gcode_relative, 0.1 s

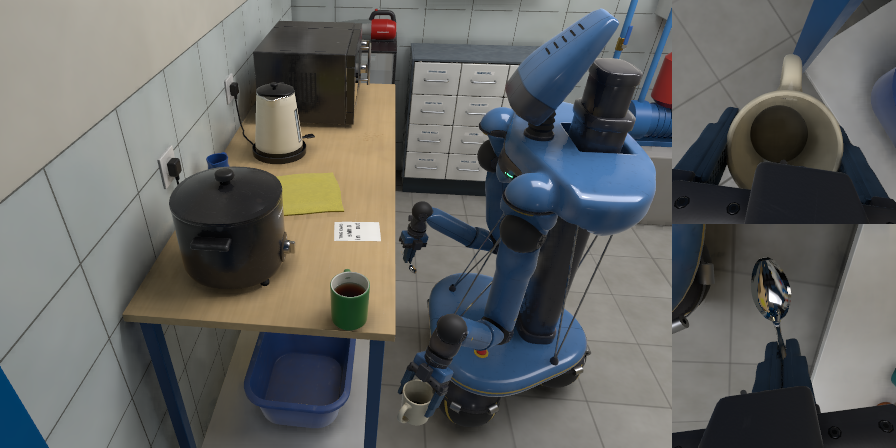R 331 -210 172, 15 0 -99, 93 34 14, 6. L 330 487 254, 33 35 -88, 73 -68 1, 82. Camera 464 1298 1379, 8 -81 -57, -100 -10 0

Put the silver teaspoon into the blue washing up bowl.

T1 G91 G1 X0.1 Y0.1 Z-8.4 A0.0 B0.0 C0.0 S0.0
T2 G91 G1 X-0.3 Y-0.4 Z-8.3 A0.0 B0.0 C0.0 S72.2
